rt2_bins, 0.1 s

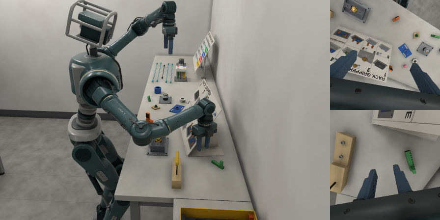R 501 -417 114, 0 0 -100, 94 34 0, 34. L 417 4 469, 0 0 -100, 0 100 0, 110. Base. Camera 107 -1448 851, 18 87 -45, 98 -19 2

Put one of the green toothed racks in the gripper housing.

0 137 125 128 127 128 91 177 128 128 128 128 128 128 0 128 128 128
